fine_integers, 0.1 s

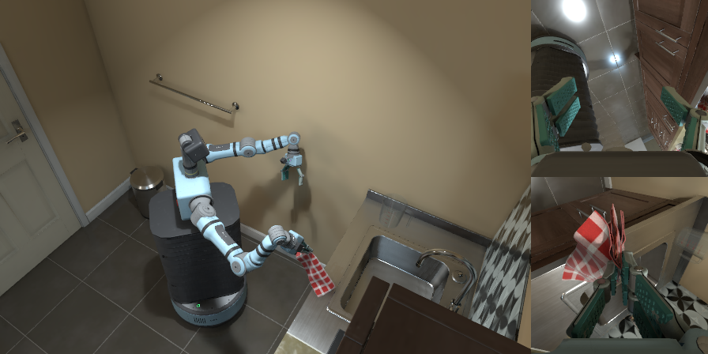R 447 -473 1069, 61 11 -79, 65 49 58, 5. L 528 2 993, -11 -44 -89, 47 -81 34, 105. Camera 38 -1401 2523, 17 68 -71, 97 -23 0
44712,-47339,106861,12471,22452,5661,486,52795,222,99252,26310,6284,-3058,10539

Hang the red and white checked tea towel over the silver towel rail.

44827,-43799,105830,13786,22685,7344,440,51934,-1173,98831,25206,7355,-4338,10563
